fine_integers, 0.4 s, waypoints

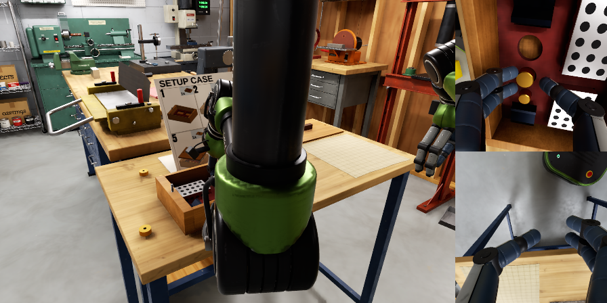R 412 -224 130, 0 0 -100, -50 87 0, 31, tips 0 3 139, 12 51 147, -12 51 147. L 444 259 44, -11 -8 -99, 85 51 -13, 26, tips 0 19 146, 12 -24 147, -12 -24 147. Base. Camera -178 260 427, 91 -2 -41, -2 -100 0
41221,-22391,12961,-8069,30355,3,3134,0,283,13948,1152,5123,14660,-1152,5131,14661,44428,25872,4359,-15114,-26862,1835,2598,0,1882,14561,1151,-2440,14713,-1151,-2411,14653,0,0,0

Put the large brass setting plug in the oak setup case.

41209,-22400,12965,-8069,30356,-10,3096,0,334,13888,1151,5115,14667,-1152,5190,14619,44602,26124,8258,-14995,-26925,1847,2591,0,1852,14522,1151,-2404,14705,-1152,-2424,14647,-2,-18,-1
